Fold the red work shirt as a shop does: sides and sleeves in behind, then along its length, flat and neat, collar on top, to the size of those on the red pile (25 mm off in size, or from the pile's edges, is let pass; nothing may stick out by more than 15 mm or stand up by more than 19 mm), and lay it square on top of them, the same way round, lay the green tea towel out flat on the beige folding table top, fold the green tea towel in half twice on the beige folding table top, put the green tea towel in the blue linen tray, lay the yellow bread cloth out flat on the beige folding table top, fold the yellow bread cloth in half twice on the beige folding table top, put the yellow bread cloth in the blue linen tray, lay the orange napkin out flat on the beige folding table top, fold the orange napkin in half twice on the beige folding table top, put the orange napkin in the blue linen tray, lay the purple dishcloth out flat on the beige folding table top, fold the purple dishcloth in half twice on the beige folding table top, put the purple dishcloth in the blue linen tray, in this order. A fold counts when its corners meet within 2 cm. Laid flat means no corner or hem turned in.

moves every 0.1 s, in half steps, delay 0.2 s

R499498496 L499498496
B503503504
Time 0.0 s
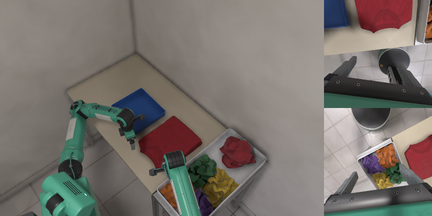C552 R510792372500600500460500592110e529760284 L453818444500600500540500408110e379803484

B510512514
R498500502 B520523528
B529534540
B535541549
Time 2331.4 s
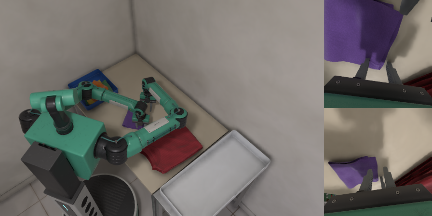C552 R472869534495594468599500484028e519803471 L461883508495600500599505489042e375816534

L492504501
L492504501
hold
hold
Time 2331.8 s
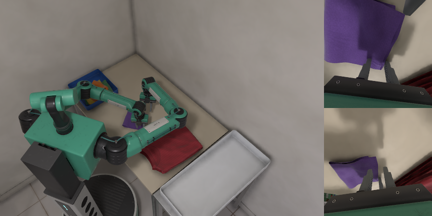C552 R472869534495594468599500484028e519803471 L460883508499600501599501489035e373816535

hold
L496502501499500496494
L492502501499500490500
L492504499498500488500
hold
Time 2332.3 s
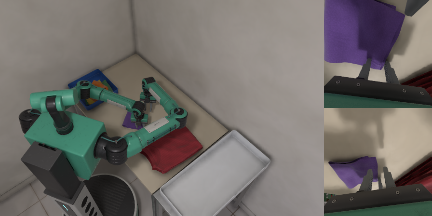C552 R473869534495594468599500484028e519803471 L460882508502600500599498489035e371816536

hold
hold
hold
hold
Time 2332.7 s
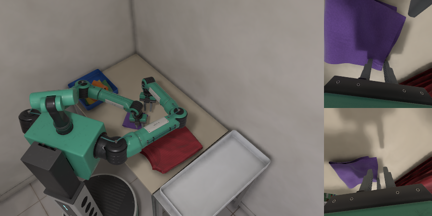C552 R472869534495594468599500484028e519803471 L459882508504600500599496489029e369817537

L496506501498500498496
L494504501497500494500
L492504499499500490494
L492504499499500490500
L492504499
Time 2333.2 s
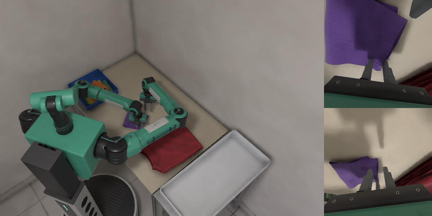C552 R472869534495594468599500484028e519803471 L459882508506600499599494489020e368817537

L494506501499500496500
hold
hold
hold
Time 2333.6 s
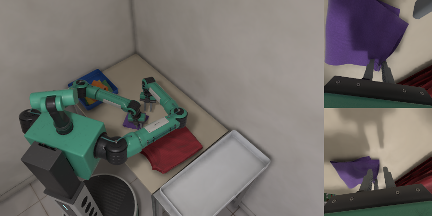C552 R472869534495594468599500484028e519803471 L458882508510599499599490489020e365818539

L496506501498500500494
L492504501500498500500
hold
L492502499
L494502499500500502500
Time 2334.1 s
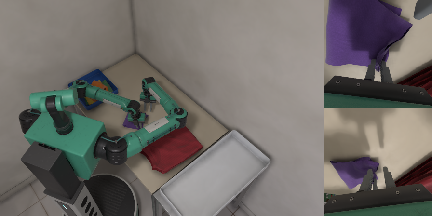C552 R472869534495594468599500484028e519803471 L458882508510599499599490489014e364818539

hold
hold
hold
hold
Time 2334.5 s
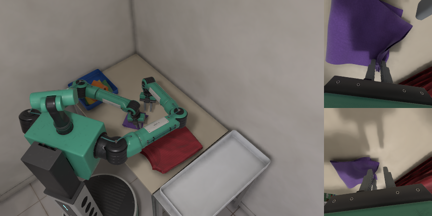C552 R472869534495594468599500484028e519803471 L457882508509600499599491489014e365818539

hold
L496500499
hold
L498500500
L498500500
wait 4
L498498498500500502500
L498498498501502504497
L498496498501502504500
